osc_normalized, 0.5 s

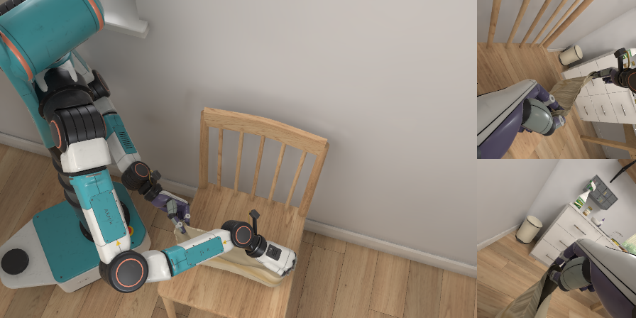R 423 -594 678, 19 -21 -96, 62 -73 28, 0, tips 19 48 121, 23 62 122, 6 48 123, -8 29 64, -17 30 57. L 212 -346 664, -16 -99 -7, -81 9 58, 0, tips 16 -40 123, 24 -52 120, 4 -47 123, -8 -28 64, -17 -31 56. Camera 42 -901 2142, 26 41 -88, 88 -48 3

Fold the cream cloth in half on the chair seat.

[0.005, -0.006, -0.023, -0.001, 0.004, -0.004, 1.00, 0.000, 0.000, 0.000, 0.000, 0.000, 0.000, 0.000, 0.000, 0.000, 0.000, 0.000, 0.000, 0.000, 0.000, 0.000, 0.009, -0.004, -0.033, 0.011, 0.016, 0.001, 1.00, 0.000, 0.000, 0.000, 0.000, 0.000, 0.000, 0.000, 0.000, 0.000, 0.000, 0.000, 0.000, 0.000, 0.000, 0.000]
